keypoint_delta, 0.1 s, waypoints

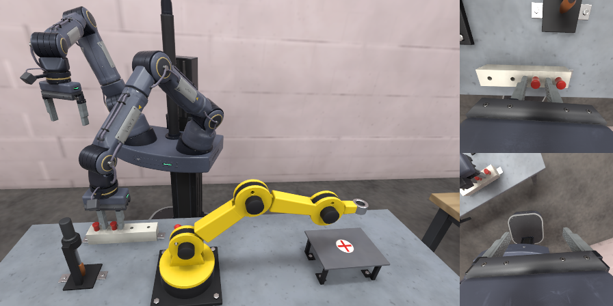R -516 284 759, 0 100 0, -97 0 23, 110. L -326 537 550, 0 100 0, -100 0 -6, 36. Base. Camera 593, 2 45 89, 100 -5 0

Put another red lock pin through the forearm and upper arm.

R501500500499500500499500500 L500499500536501502464501498 B500500500
